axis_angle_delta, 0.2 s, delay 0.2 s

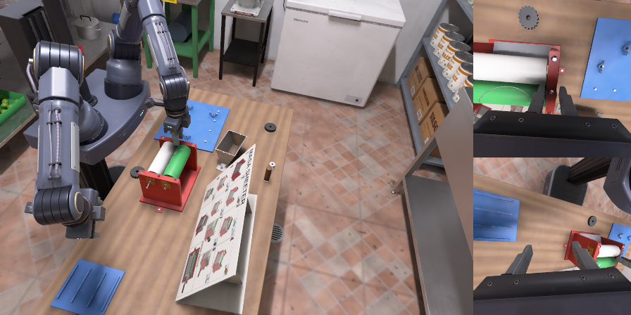R 355 -492 205, -15 40 -91, -31 85 42, 72. L 409 -94 150, 0 0 -100, -4 100 0, 25. Base. Camera 766 -819 933, -13 67 -73, 96 27 8

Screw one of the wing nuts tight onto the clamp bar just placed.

right position: 0.0 0.0 0.0
left position: -0.2 1.0 2.3; rotation: -0.04 -0.03 1.00 5.3; gripper: 5.2
